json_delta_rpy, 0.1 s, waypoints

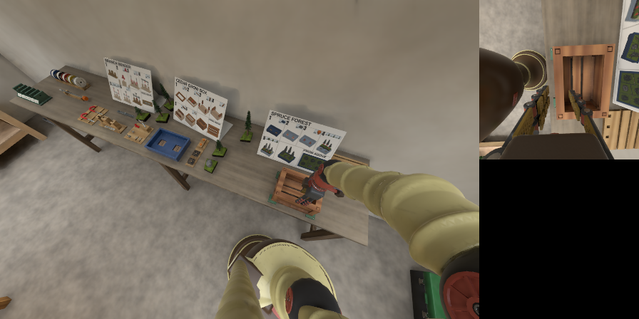R 371 135 194, 1 1 -100, 96 28 1, 44. Base. Camera 26 234 928, 38 30 -88, 62 -78 0

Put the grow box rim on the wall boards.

{"arm": {"position": {"x": 0.0, "y": 0.3, "z": 46.9}, "rotation": {"roll": -0.3, "pitch": 0.4, "yaw": -0.3}}, "base": {"forward": 0.3, "left": -0.2, "turn_left": 0.1}}
